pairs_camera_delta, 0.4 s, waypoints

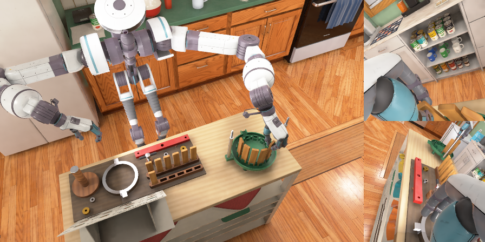R -459 80 1317, 6 62 78, 100 -4 -4, 60, tips 21 18 153, 30 98 155, 6 98 154. L 420 110 1242, 8 64 77, -67 -53 51, 7, tips 22 -44 154, 30 -71 155, 6 -71 155. Base. Camera 1252, -6 -63 -78

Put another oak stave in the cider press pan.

R: position x=+0 y=+0 z=-1 rotation rx=-0.1 ry=+0.1 rz=+0.1 thumb thumb_x=+0 thumb_y=+1 thumb_z=+0 index index_x=+0 index_y=-1 index_z=+0 middle middle_x=+0 middle_y=+1 middle_z=+0 | L: position x=+1 y=+8 z=+10 rotation rx=+0.3 ry=+0.5 rz=-0.4 grip=-7 thumb thumb_x=+2 thumb_y=-16 thumb_z=-5 index index_x=+0 index_y=+9 index_z=-3 middle middle_x=+0 middle_y=+7 middle_z=-3 | base forward=+0 left=+0 turn_left=+0.0
